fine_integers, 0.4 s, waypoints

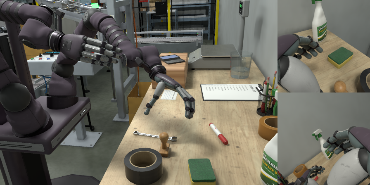R 495 -231 342, 74 52 -42, 62 -77 14, 114, tips 15 -24 137, 21 109 141, 4 109 141, -13 110 136, -28 111 118. L 671 -234 126, -5 -60 -80, -96 25 -12, 114, tips 15 32 133, 21 -117 136, 4 -117 137, -12 -118 132, -29 -118 113. Camera 777 -995 519, -23 90 -37, 97 22 -7
49538,-23096,34167,-22791,-9189,-15258,11420,1498,-2435,13742,2106,10921,14063,394,10946,14055,-1255,10998,13595,-2808,11107,11815,67122,-23367,12622,15774,-21197,6569,11420,1532,3157,13328,2146,-11711,13647,365,-11721,13670,-1233,-11798,13186,-2906,-11814,11322

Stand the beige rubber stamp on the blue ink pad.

49535,-23086,34173,-22781,-9206,-15268,11420,1497,-2434,13742,2106,10920,14064,394,10946,14055,-1255,10998,13595,-2808,11107,11815,67146,-24009,11998,15802,-21170,6647,11420,1532,3211,13343,2148,-11781,13644,370,-11770,13639,-1227,-11776,13203,-2919,-11783,11372
